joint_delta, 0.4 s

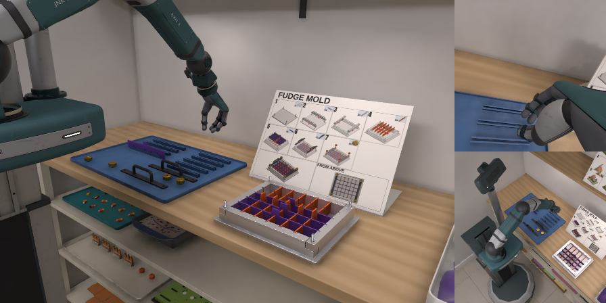R joints -90 54 79 22 34, 29 658 992, -34 -13 -93, 45 85 -28, 13, tips 15 33 125, 23 61 126, 7 61 125. Torso joints 780. Base. Camera 787 -237 1309, -57 75 -33, 80 61 0

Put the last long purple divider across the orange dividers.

R498500501499501501t500500500i500500500m500500500 B500500582
